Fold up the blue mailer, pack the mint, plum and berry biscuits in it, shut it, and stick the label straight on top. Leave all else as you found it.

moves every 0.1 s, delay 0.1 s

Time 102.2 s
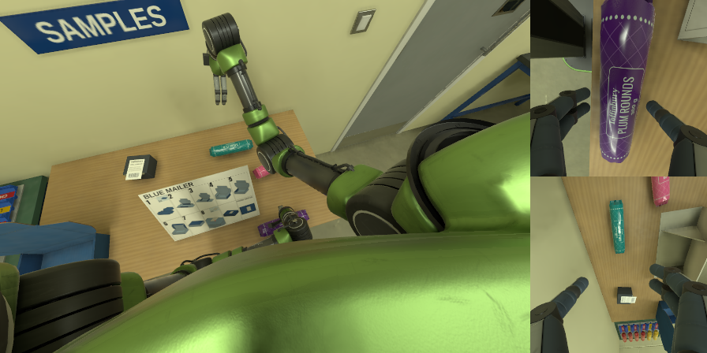C566 R456623391478597494525500403085t500448646i512551647m488550647e509623321 L523714283500600500468500595071t500544645i512456646m488456647e450656231

hold
L500500499t500499500i500501500m500501500
Lt500498500
Lt500496500i500504500m500504500
Lt500496500
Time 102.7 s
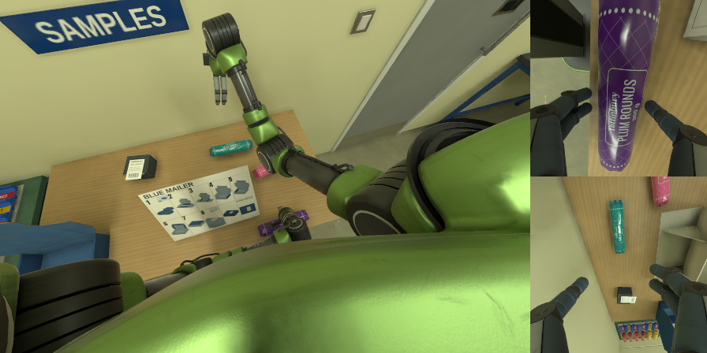C566 R456623391478597494525500403085t500448646i512551647m488550647e509623321 L523714283500600500468500595072t500545645i512456646m488456647e450656231

Lt500498500
Lt500495500i500504500m500504500
Lt500497500
Lt500496500i500503500m500503500
Lt500492499i500506500m500506500
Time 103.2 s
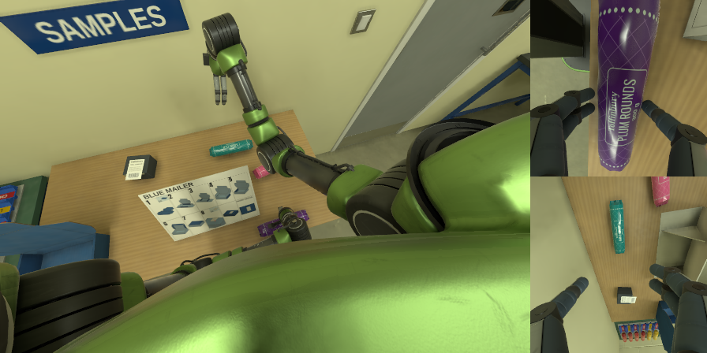C566 R456623391478597494525500403085t500448646i512551647m488550647e509623321 L523714283500600500468500595063t500541646i512460646m488460647e450656231

Lt500487498i500509499m500509499
Lt500486498i500510499m500510499
Li500510498m500510498
Lt500487498i500512498m500511498
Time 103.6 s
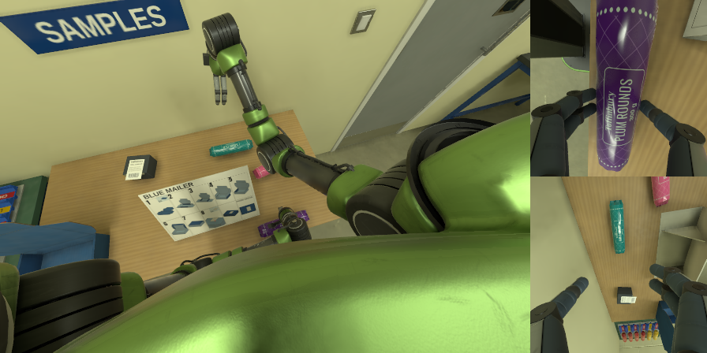C566 R456623391478597494525500403085t500448646i512551647m488550647e509623321 L523714283500600500468500595057t500537645i512463646m488463646e450656231

Lt500485497i500513498m500513498
R500502499 L500499499i500513498
R500520498 L500494499
R499540498 L500488499m500513498
R499556497 L500481499
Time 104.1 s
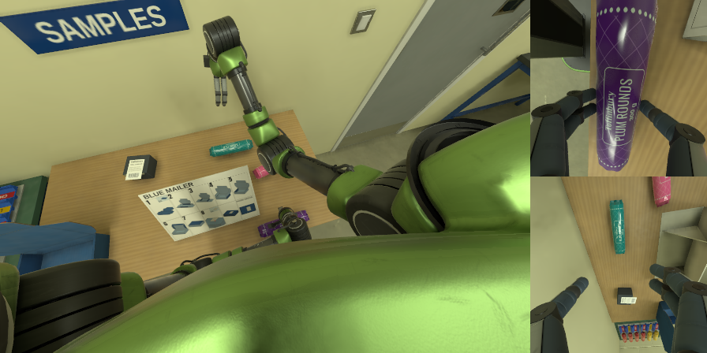C566 R456631391479597494526500403085t500448646i512551647m488550647e511626319 L523712283500600500468500595057t500537645i512463646m488463646e450656231

R499561498 L500477499
R499562498 L500472499
R499562498 L500468499
R499562498 L501467499500500499500
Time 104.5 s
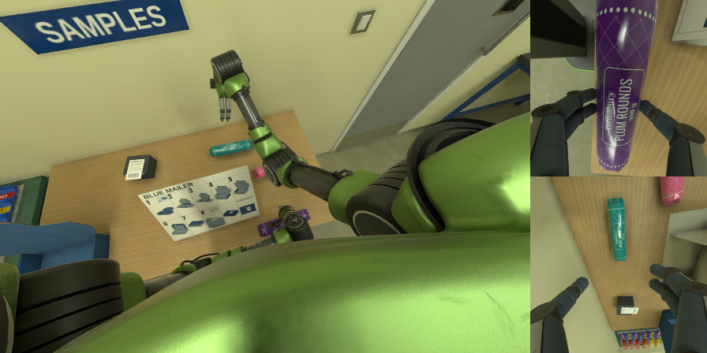C566 R455653391479597494526500403085t500448646i512551647m488550647e515633313 L523703283500600500468500595057t500537645i512463646m488463646e450656231

R499562497 L500471499501500498500
R499561497 L499480499504500494500
R499561498 L499490499508500490500
R499561498 L498497498510500486500
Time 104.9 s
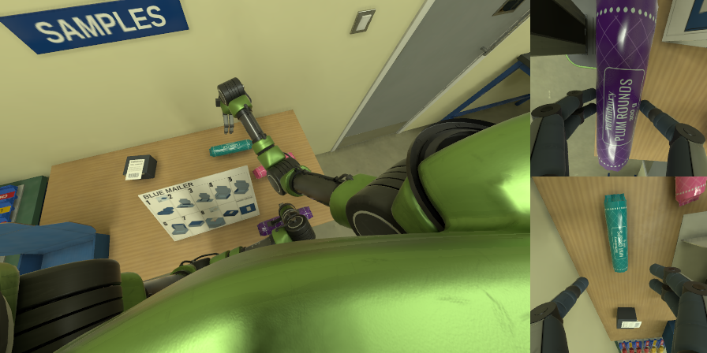C566 R455672391479597494526499403085t500448646i512551647m488550647e518638307 L522697283506600504468498595057t500537645i512463646m488463646e447656230

R499562498 L498499497511500485500
R499561498 L498499497511500485500
R499558498 L499499498510500486500
R500541498 L499499498507500490500
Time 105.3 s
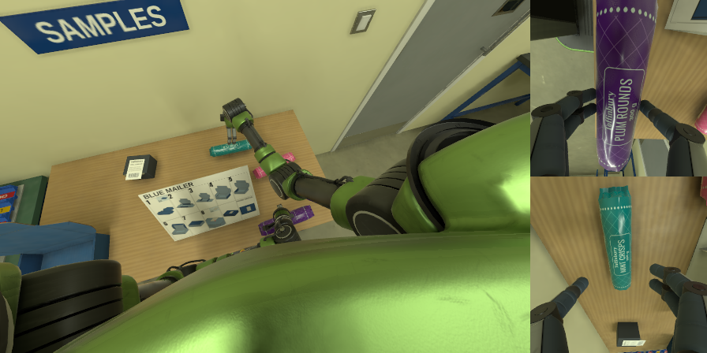C566 R454693390479598494526499403085t500448646i512551647m488550647e520640305 L523697283523596517467492594057t500537645i512463646m488463646e436656226

L500499499
hold
R501500498
hold
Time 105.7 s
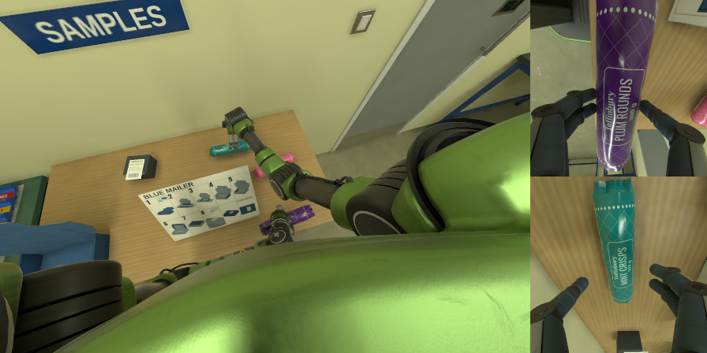C566 R454698390478597494525500403085t500448646i512551647m488550647e520640305 L523697283528594520466490594057t500537645i512463646m488463646e433656225

R500501499i500499500m500499500
R498512499t500501500
R497525498t500502500i500498500m500498500
R496534496t500503500i500497500m500497500
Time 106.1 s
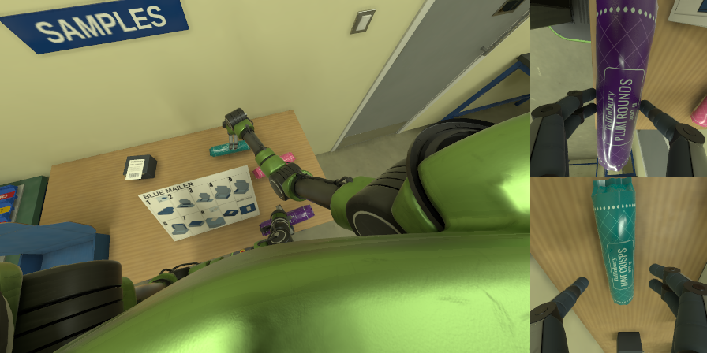C566 R454704390479597494526500403083t500449646i512550646m488549647e519640305 L523697283527594520466490594057t500537645i512463646m488463646e433656225

R496535496i500497500m500497500
R496529497t500502500i500497500m500497500
R497522497t500508500i500493500m500493500
R498512498t500502500i500498500m500498500
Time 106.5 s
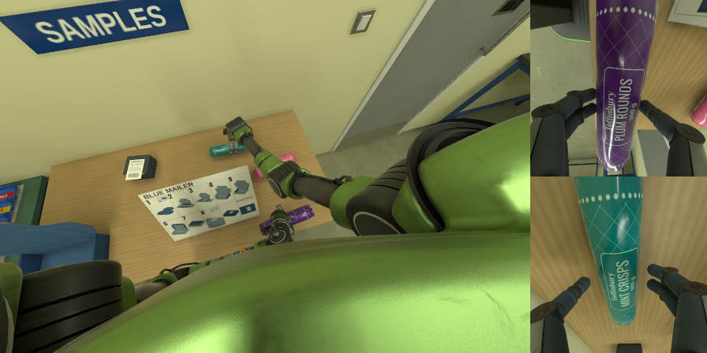C566 R453713389479597494526500403076t500452646i512546646m488546647e517638307 L523697283527594520466490594057t500537645i512463646m488463646e434656225

Ri500501500m500501500
Rt500497500
Rt500501500i500499500m500499500
Rm500498500
hold
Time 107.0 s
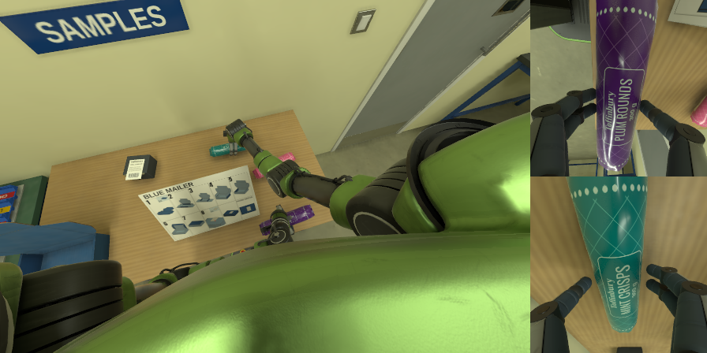C566 R452714389478597494525500403073t500455646i512545646m488545647e517638307 L523697283527594520466490594057t500537645i512463646m488463646e433656225

hold
Rt500503500i500497500m500497500
Ri500497500
hold
Rt500505499i500496500m500496500
Rt500503500
Rt500505500i500496500m500496500
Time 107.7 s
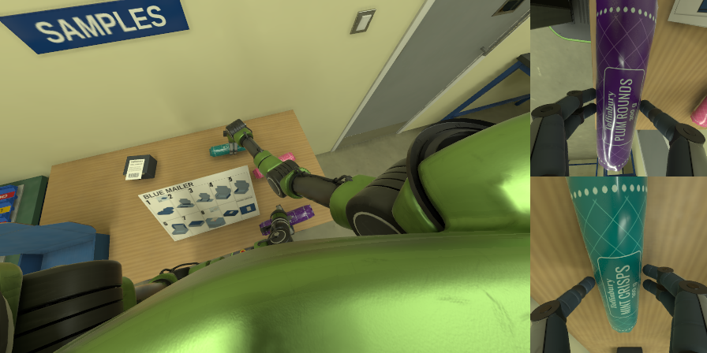C566 R452714389478597494525500403063t500460645i512540646m488540647e517638307 L523697283527594520466490594057t500537645i512463646m488463646e434656225

Rt500503500i500497500m500497500
Rt500504500i500497500m500497500
Rt500510498i500493499m500493499
Rt500515497i500489498m500489498
Rt500515497i500488498
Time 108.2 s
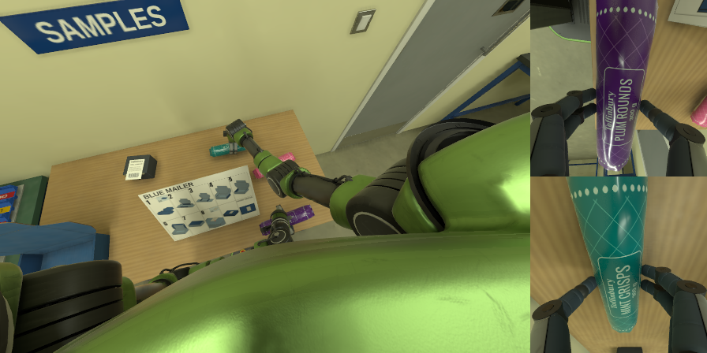C566 R452714389478597494525500403057t500463645i512538646m488537646e517638307 L523697283527594520466490594057t500537645i512463646m488463646e434656225

Rm500489498
R501497499m500489499 L498498500500500499500
R500486499 L488496505500498499500
R500472500 L476493511500496499500
R499454500 L467491514500495499500
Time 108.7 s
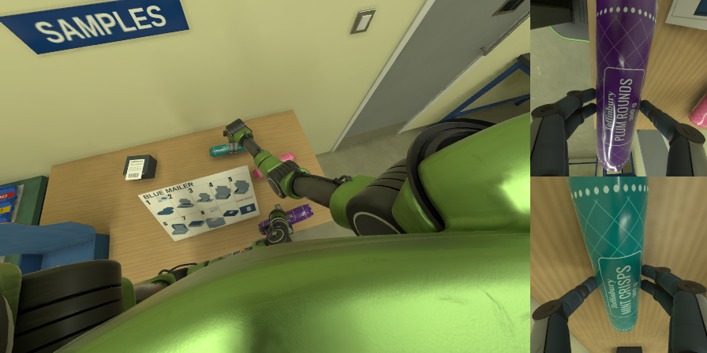C566 R452709389478597494525500403057t500463645i512538646m488537647e518639306 L518696286528594520464491593057t500537645i512463646m488463646e431655223

R501443497501500500500 L463489515499494499500
R504439485505500502500 L462488514499493499500
R509439472509499503500 L463487513499492500500
R512441462512499504500 L464486511499492501500
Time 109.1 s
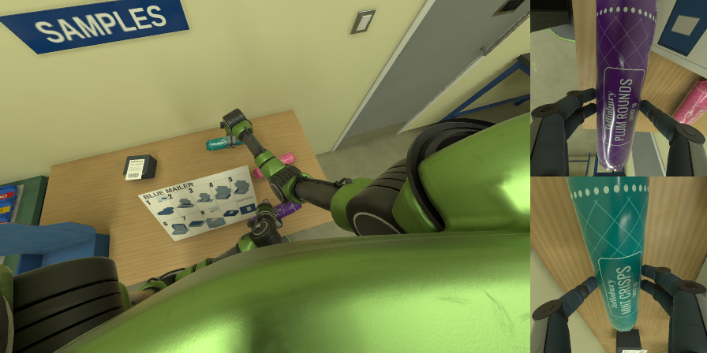C566 R454690384476597501526507404057t500463645i512538646m488537647e522644299 L505692291527594521456493590057t500537645i512463646m488463646e427654217

R514441458514498504500 L464484509499491501500
R514442457514498504500 L463482507499490501500
R514443458514499504500 L463480504499489502500
R513443459513499504500 L464478501499488503500
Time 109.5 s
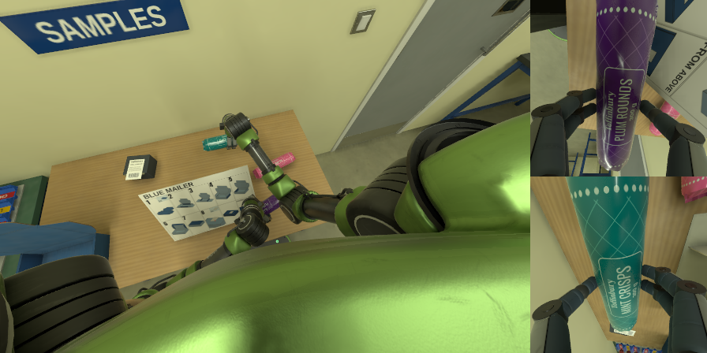C566 R458672372472595515526522406057t500464645i512538646m488537647e530652284 L493687294525594522448494585057t500537645i512463646m488463646e424653213

R513443459513499504500 L466476498498487503500
R513443459514498504500 L468474494499486503500
R513443458514498503500 L470473493500485502500
R513443458514499504500 L470472494503484501500
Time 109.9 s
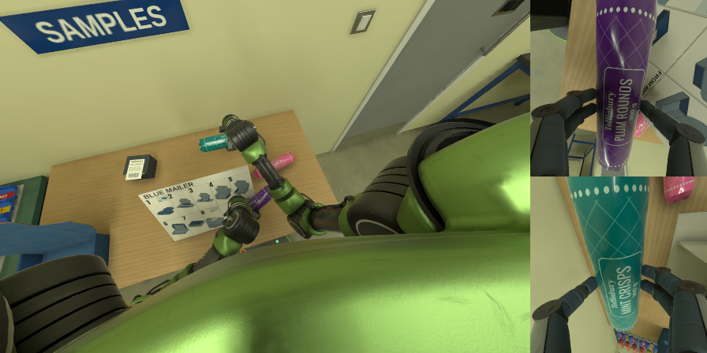C566 R462653359467590530527539412057t500464645i512538646m488537647e537655274 L482679293518595524435494576057t500537645i512463646m488463646e423652209

R512446460513499504500 L472474498505484500500
R509462472509499503500 L480481500505488500500
R505480485
hold
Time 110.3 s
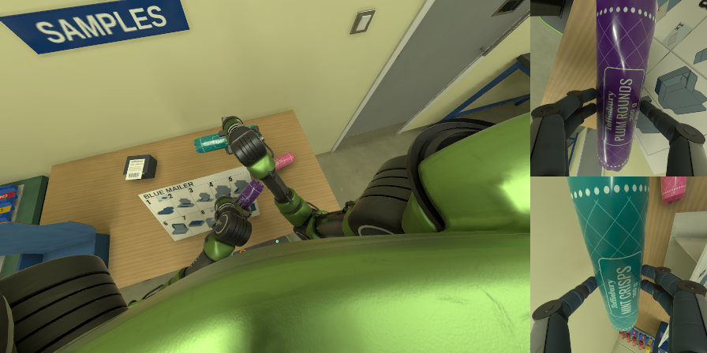C566 R465639349464584540526550417057t500464645i512538646m488537647e541656270 L474672293515594531424490565057t500537645i512463646m488463646e422651208

hold
hold
hold
hold
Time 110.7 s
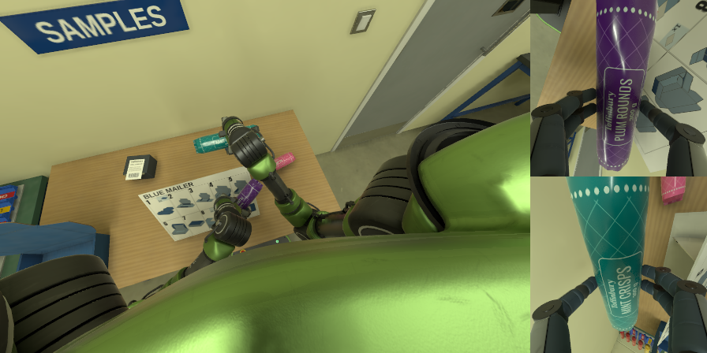C566 R465639349464585540526550417057t500464645i512538646m488537647e541656269 L474672293514594531424490564057t500537645i512463646m488463646e422651207

hold
R501498499 L501498498
hold
hold
hold
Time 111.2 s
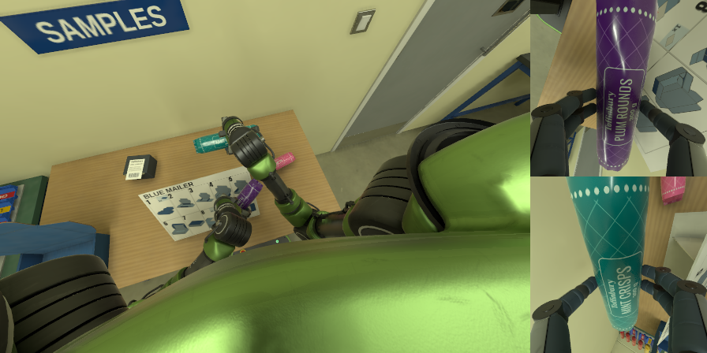C566 R465639349464585540526550417057t500464645i512538646m488537647e540656269 L474672293514594531424490564057t500537645i512463646m488463646e422651208

hold
L500499498 B500501500
B499505500
B497510500
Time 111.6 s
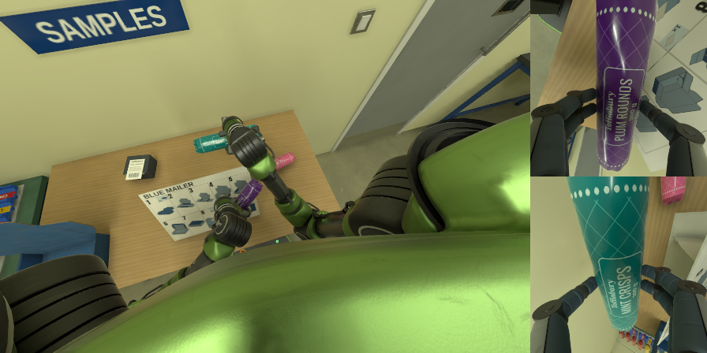C566 R465639349464584539526550417057t500464645i512538646m488537647e540656269 L474672292514594531424490564057t500537645i512463646m488463646e421651207

B495515500
B494520500
B492526500
B491531500
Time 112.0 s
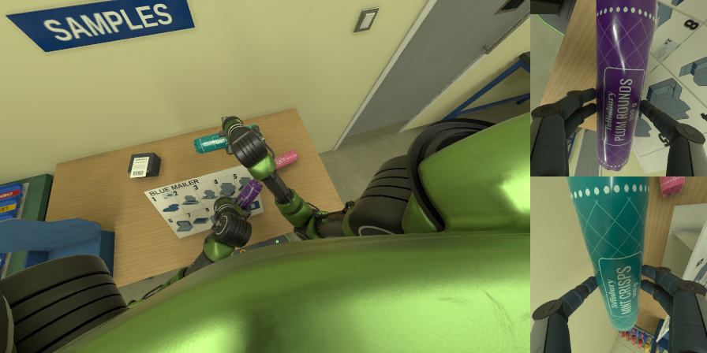C566 R465639348464584539526550417057t500464645i512538646m488537647e540656269 L474672292514594531424490564057t500537645i512463646m488463646e421651207

B489536500
B488540499
B487544499
B486548500
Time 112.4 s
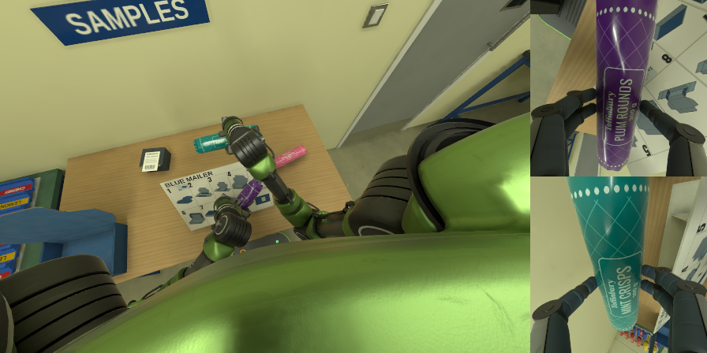C566 R465639349464584539526550417057t500464645i512538646m488537647e540656269 L474672292514594531424490564057t500537645i512463646m488463646e421651207

B484552500
B483556500
B482559500
B482562500
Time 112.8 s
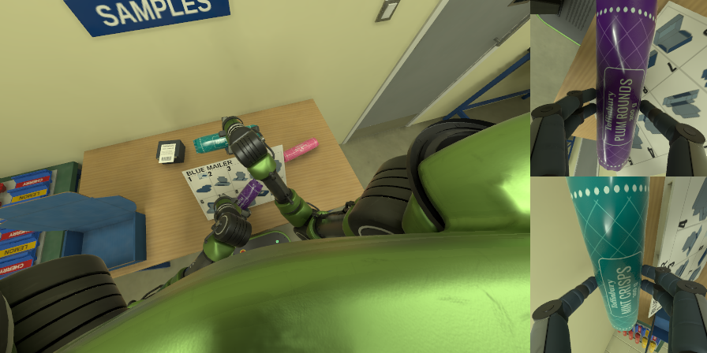C566 R465639349464584540526550417057t500464645i512538646m488537647e540656269 L474672292514594531424490564057t500537645i512463646m488463646e421651207

B481565499
B480567499
B479569499
B479570500
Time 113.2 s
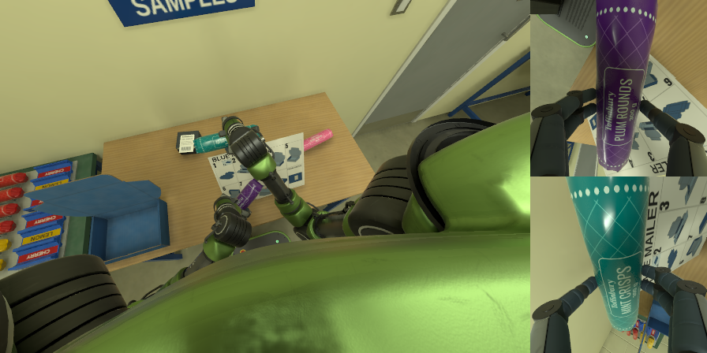C566 R465639349464585540526550417057t500464645i512538646m488537647e544656271 L474672292514594531424490564057t500537645i512463646m488463646e425651209

B479572500
B478572500
B478573499
B478572499
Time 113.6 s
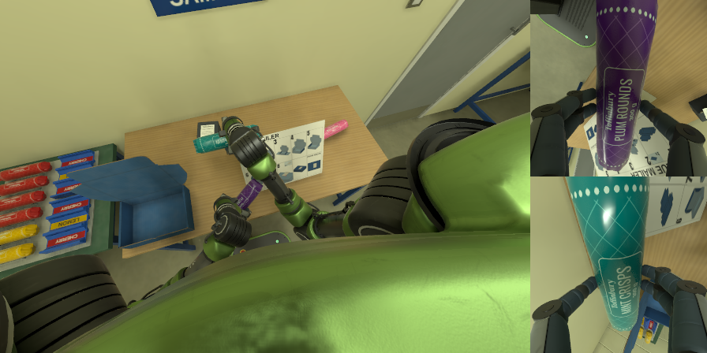C566 R465639349464585540526550417057t500464645i512538646m488537647e541656269 L474672292514594531424490564057t500537645i512463646m488463646e422651207

B479572499
B479571500
B479570500
B479568500
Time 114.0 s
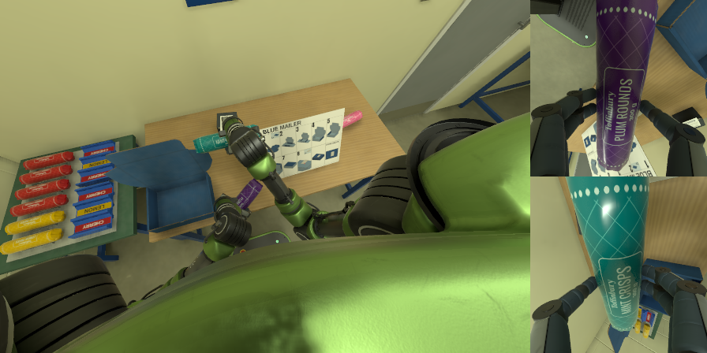C566 R465639349464585540526550417057t500464645i512538646m488537647e541656269 L474672293514594531424490564057t500537645i512463646m488463646e422651207

B480567499
B481564499
B482561500
B483558500
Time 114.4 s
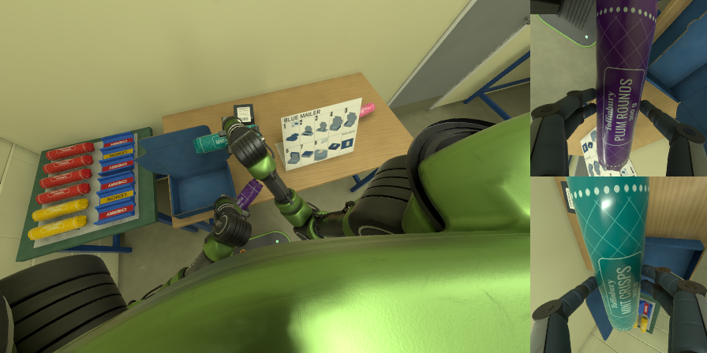C566 R465639349464585540526550417057t500464645i512538646m488537647e544656271 L474672293514594531424490564057t500537645i512463646m488463646e425651210

B484555500
B485551499
B486547500
B487543500
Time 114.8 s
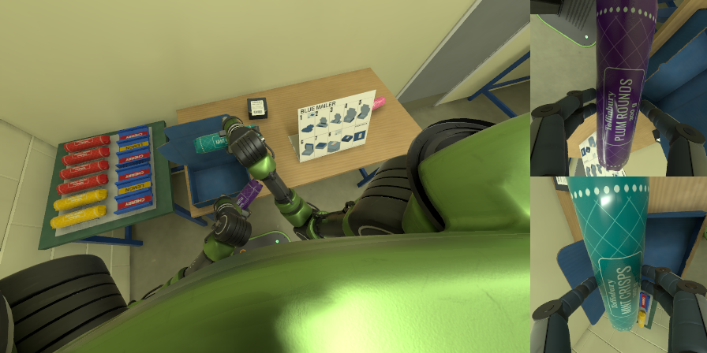C566 R465639349464585540526550417057t500464645i512538646m488537647e541656270 L474672293514594531424490564057t500537645i512463646m488463646e422651208

B488539500
B490534499
B491529500
B493524500
